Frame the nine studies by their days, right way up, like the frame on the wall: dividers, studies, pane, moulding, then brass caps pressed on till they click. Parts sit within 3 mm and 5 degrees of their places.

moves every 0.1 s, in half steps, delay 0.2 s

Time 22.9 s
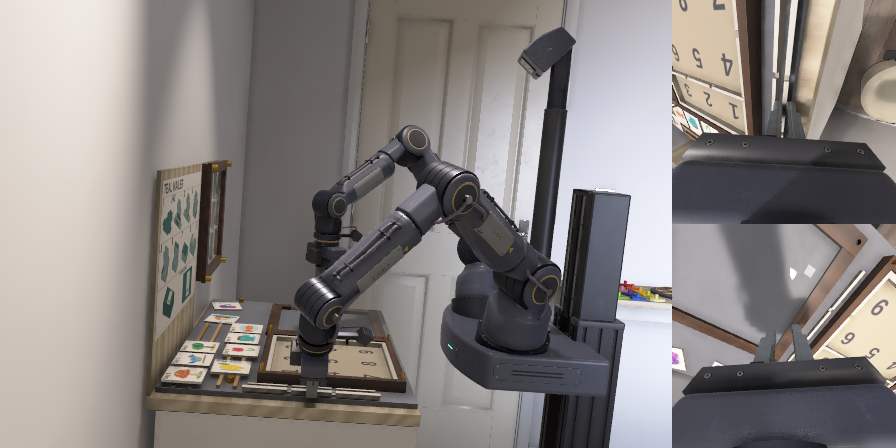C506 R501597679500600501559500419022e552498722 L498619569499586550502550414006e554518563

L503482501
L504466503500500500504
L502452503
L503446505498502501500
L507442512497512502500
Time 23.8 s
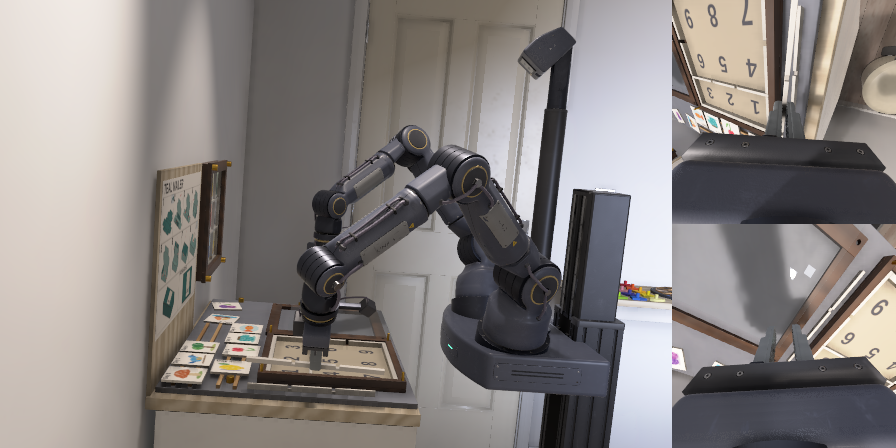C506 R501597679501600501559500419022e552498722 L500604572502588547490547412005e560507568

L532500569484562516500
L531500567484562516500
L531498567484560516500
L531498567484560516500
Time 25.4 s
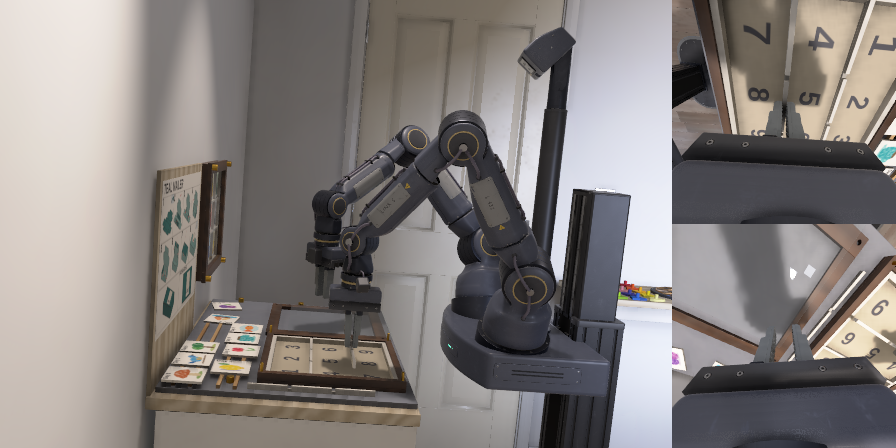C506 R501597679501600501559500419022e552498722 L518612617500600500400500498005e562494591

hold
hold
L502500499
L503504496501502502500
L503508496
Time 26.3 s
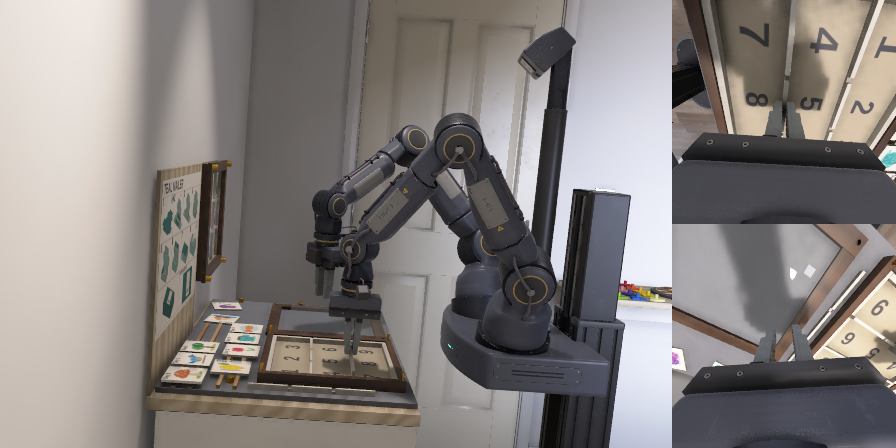C506 R501597679500600501559500419022e552498722 L518614617500600500400500498005e561494591

L503510501
L502510499
L502510499
hold
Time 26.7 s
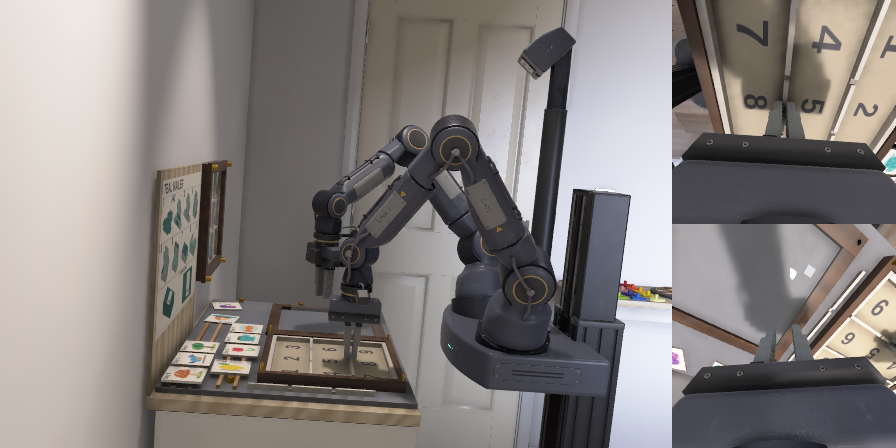C506 R501597679500600501559500419022e552498722 L518617617500600500400500498005e559496592

hold
hold
L503500501
L501502502
hold
L503498501
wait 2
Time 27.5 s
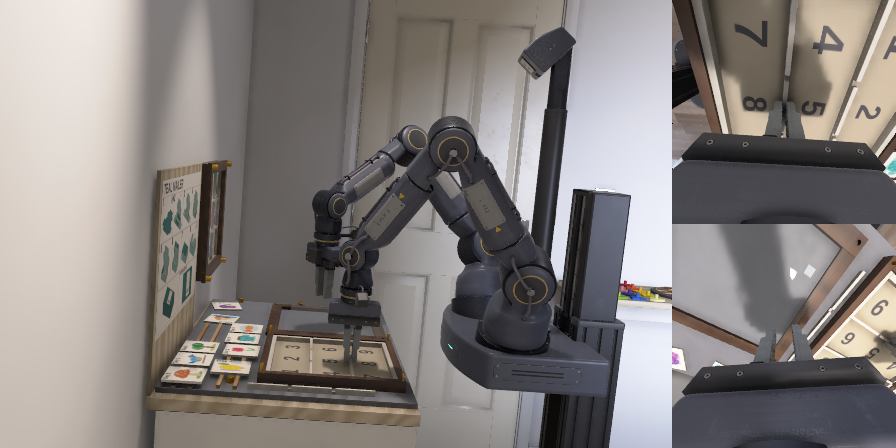C506 R501597679500600501559500419022e552498722 L518618617500600500400500498005e558496592

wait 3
L500500500500500500517
hold
hold
L503498501
R503498501498500501503 L503496501
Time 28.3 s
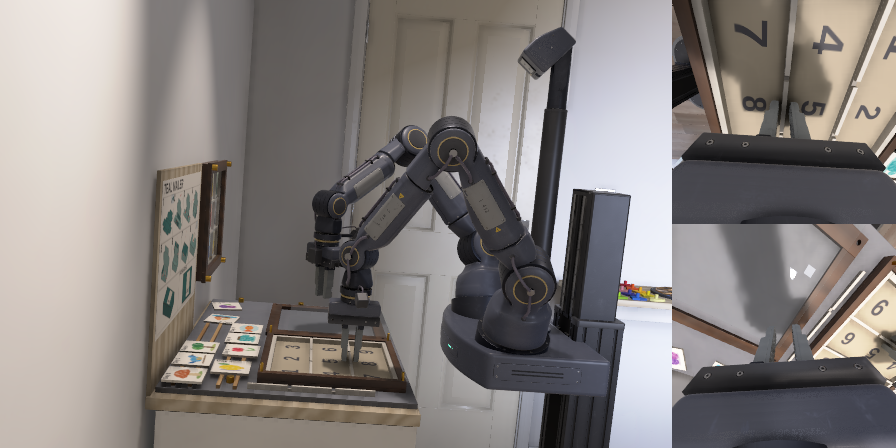C506 R501597679500600501559500419022e552498722 L518618617500600500400500498022e558496592

R509494495489504497500 L503484501
R515490489477508492500 L503470501
R523484480461512488500 L501456502
R529478474447516484500 L500450500
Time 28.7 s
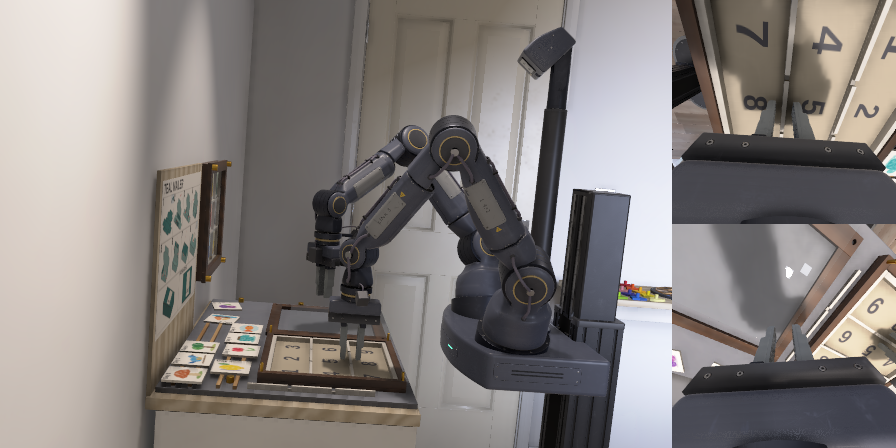C506 R502597678502600495558495418022e553498723 L518616617500600500400500498022e559496592

R533474472441518480500 L494444490500490500500
R533472472440518479500 L489446476500476500503
R532470471441518480500 L479466459499458498500
R532468471438520480500 L471488445499444498500
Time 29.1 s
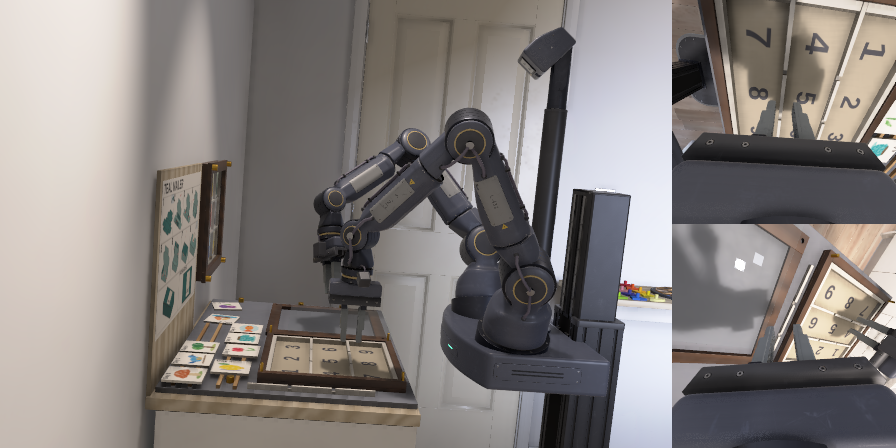C506 R508592672513588454543454423025e555501739 L516604615499600500400499491022e568491589

R531468473438520480500 L466502439500436500500
R530466476439518481500 L465504437500436500500
R530464476439518481500 L465502435500434500500
R528464477441518480500 L466502436500436500500
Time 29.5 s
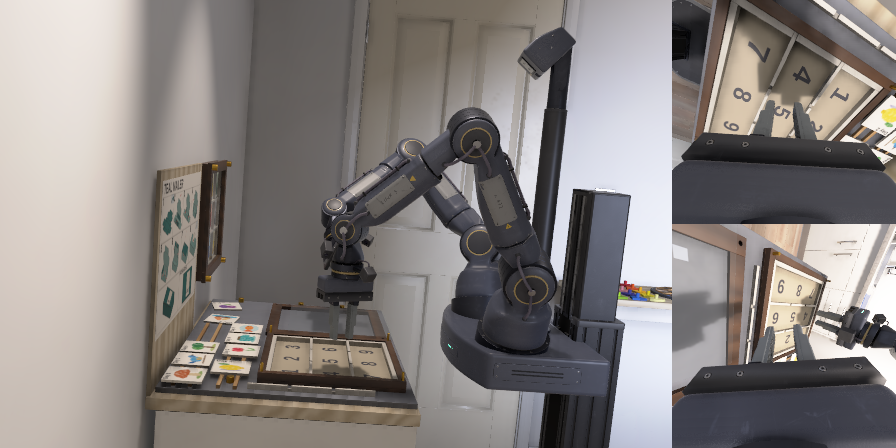C506 R514585667514558420525419446025e558509755 L509603602500600500414500449025e567492587

R528464480438520480500 L466504436498436501500
R526464481441518480500 L466502439498436501500
R520468486450516485500 L466502439500436500500
R517476490464512488500 L464502435500436500500
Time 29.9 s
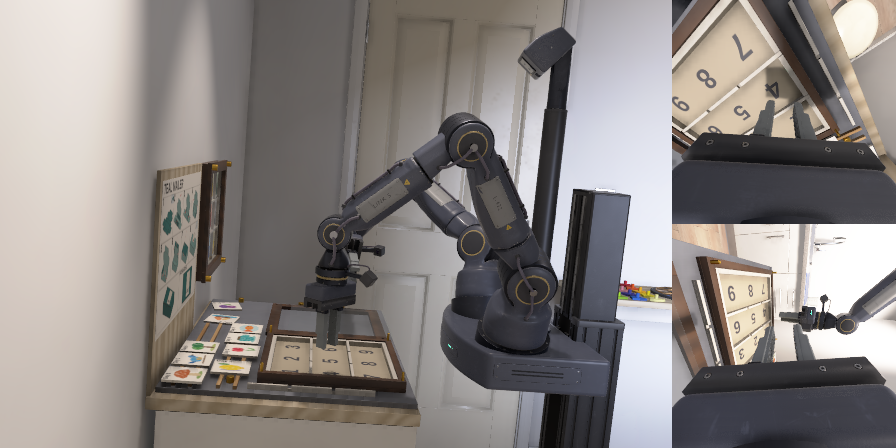C506 R520578662508518402507402482025e559526771 L502603589500600500446500416025e563495587

R510486494480506493500 L465504437500438500500
L467506438500438500500
L475522452500452500500
L486538471500472500500
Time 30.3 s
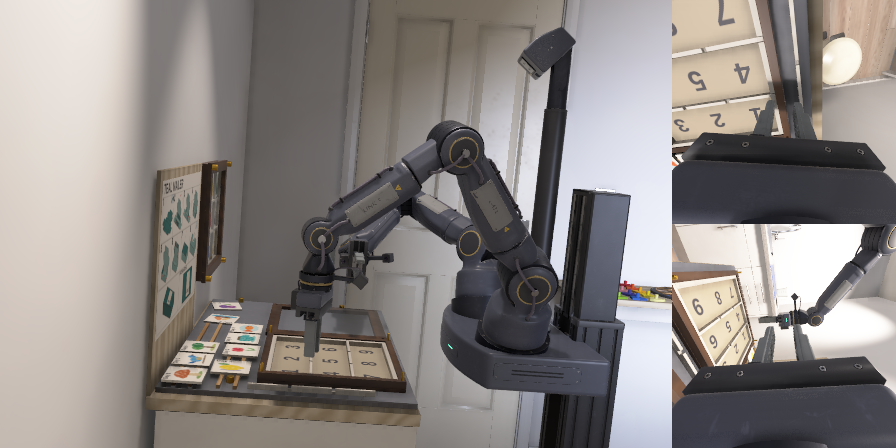C506 R522575661502500400500400500025e559537776 L496604578501600500484500401025e559498586

L493542488500486500500
L500536496
L502522499
hold
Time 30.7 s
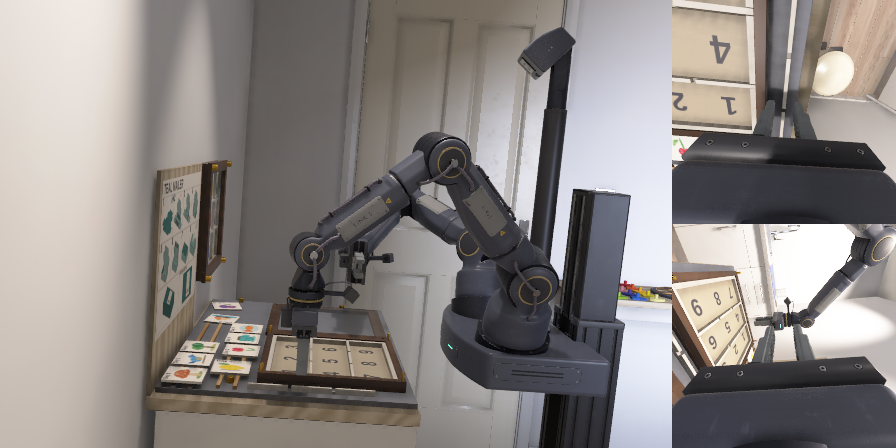C506 R522575661503500400500400500025e559537776 L493612572501600501503501400025e553503585

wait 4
R502500499
hold
hold
hold
L503512501499500503500
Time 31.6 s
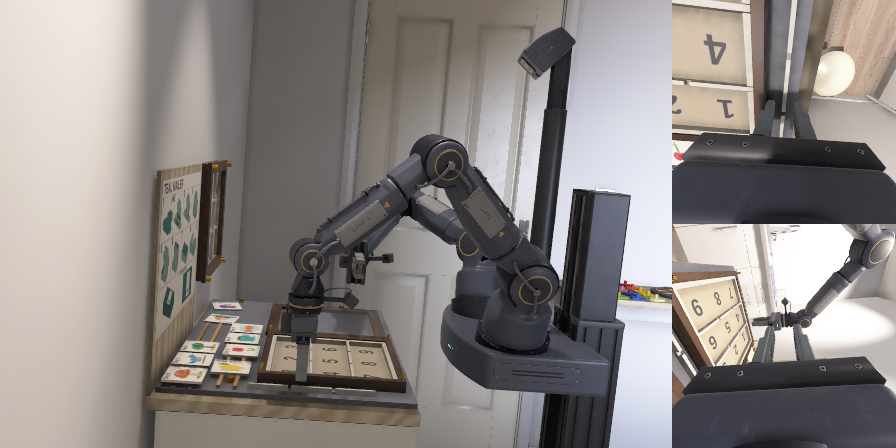C506 R522575661503500400500400500025e559537776 L493614572501600500503500400025e551505584

L503524501
L504526500
L502518499498500501500
L502514499
L503514501
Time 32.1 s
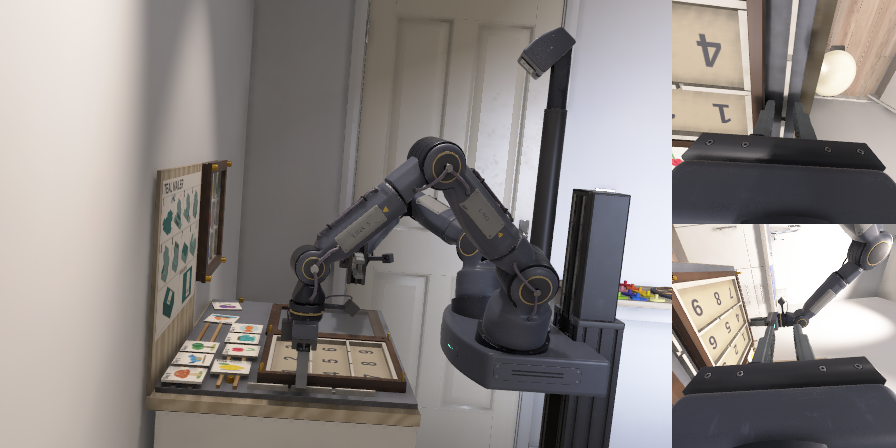C506 R522575661503500400500400500025e559537776 L493618572500600500503500400025e550507584

hold
L502502499
hold
hold
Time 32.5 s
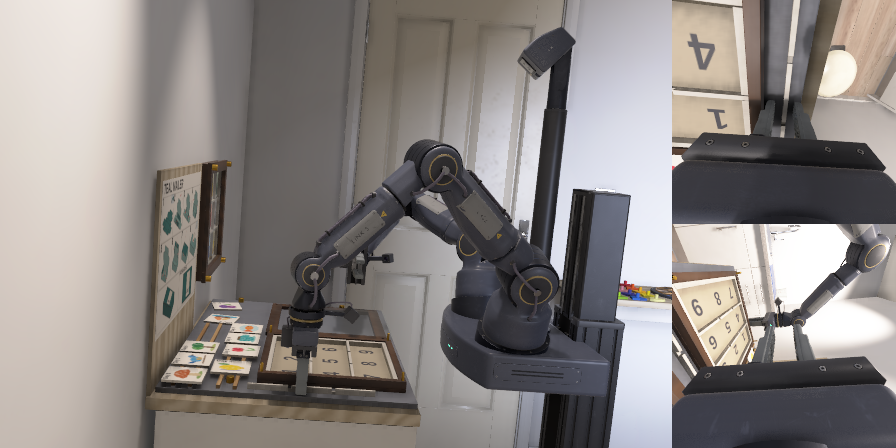C506 R522575661503500400500400500025e559537776 L493620572500600499503499400025e549507584

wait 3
L502500499
hold
hold
L502498499
hold
L502498499500500500494
hold
L502498499500500500494
hold
hold
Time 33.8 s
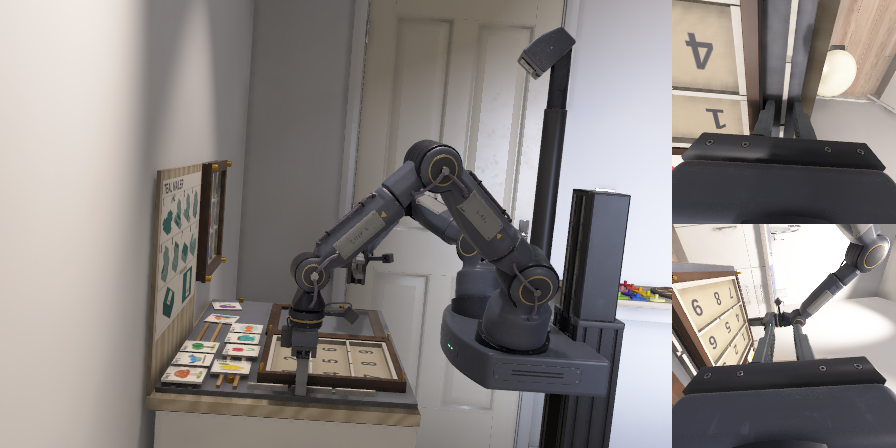C506 R522575661503500400500400500025e559537776 L493621572500600499503499400025e549508584

L501498502501500502494
hold
L502500499500500500495
L502500499
